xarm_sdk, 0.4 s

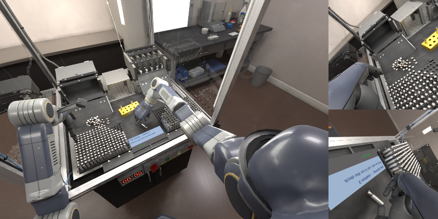R 605 -179 22, 19 8 -98, -34 94 1, 10, tips 17 29 107, 17 65 108, 7 43 74, -10 40 66, -22 39 60. L 582 113 190, 0 0 -100, -100 0 0, 96, tips 15 12 123, 21 -106 124, 4 -106 125, -13 -107 122, -28 -104 102. Camera 105 -39 658, 60 -33 -73, -48 -88 0
right.set_servo_cartesian([604.6, -179.2, 22.4, 179.6, 12.0, -160.2])
right.set_gripper_position(88)
right.move_thumb(17.2, 29.2, 106.7)
right.move_index(17.4, 64.9, 107.9)
right.move_middle(6.5, 43.4, 73.8)
right.move_ring(-9.9, 40.1, 65.8)
right.move_little(-21.5, 38.9, 59.8)
left.set_servo_cartesian([581.6, 113.5, 189.8, 179.9, 0.1, -90.0])
left.set_gripper_position(850)
left.move_thumb(15.0, 12.0, 123.1)
left.move_index(21.1, -105.7, 124.2)
left.move_middle(4.0, -106.2, 125.3)
left.move_ring(-12.6, -106.9, 121.5)
left.move_little(-28.2, -104.4, 102.2)

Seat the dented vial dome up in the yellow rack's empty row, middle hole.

right.set_servo_cartesian([600.0, -172.7, 1.8, 179.7, 12.0, -160.3])
right.set_gripper_position(91)
right.move_index(17.1, 65.0, 108.4)
right.move_middle(6.5, 43.4, 73.9)
right.move_ring(-10.0, 39.8, 65.6)
right.move_little(-21.3, 38.9, 59.8)
left.set_servo_cartesian([581.8, 113.4, 189.8, 179.9, 0.0, -90.0])
